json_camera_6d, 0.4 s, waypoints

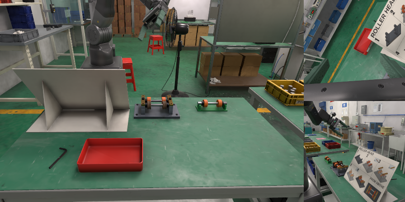R -12 -282 784, -28 86 -42, -59 20 79, 110. Base. Camera 504, 2 -89 -46
{"arm": {"position": [-0.012, -0.282, 0.784], "rotation": [-0.760, -0.465, -0.454, -0.588, 0.195, 0.785], "gripper": 0.110}, "base": [0.000, 0.000, 0.000]}

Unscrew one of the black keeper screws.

{"arm": {"position": [0.022, -0.272, 0.795], "rotation": [-0.958, -0.151, 0.243, 0.187, 0.312, 0.932], "gripper": 0.110}, "base": [0.000, 0.000, 0.000]}
